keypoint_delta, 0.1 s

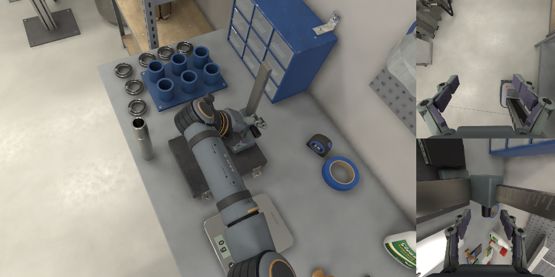R 159 643 357, 68 69 26, 62 -73 30, 64. L -743 371 -84, -31 90 30, 85 13 51, 106. Camera 839, 6 88 46, 100 -6 0

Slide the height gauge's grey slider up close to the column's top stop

R514512506508490507491508499 L500500500
